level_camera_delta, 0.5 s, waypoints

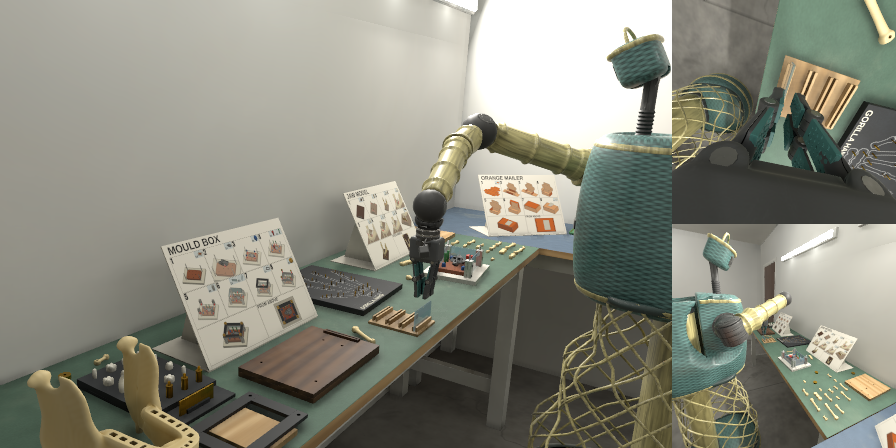R 260 514 1490, 1 100 0, -85 1 53, 12. Base. Camera 1487, 1 22 97, 100 -4 0

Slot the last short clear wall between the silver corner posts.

R500508500500500500500 B500500500
